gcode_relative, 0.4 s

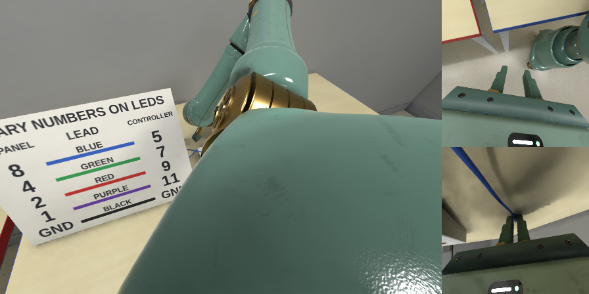R 190 -601 16, -31 -64 -71, 90 -44 0, 9. L 390 263 184, 3 -38 -93, -100 -8 0, 34. Base. Head -82 50. Camera 133 -76 493, 9 -64 -77, -99 -14 0

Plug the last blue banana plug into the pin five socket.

T1 G91 G1 X-2.6 Y-4.5 Z17.6 A3.3 B-1.6 C-1.9 S0.1
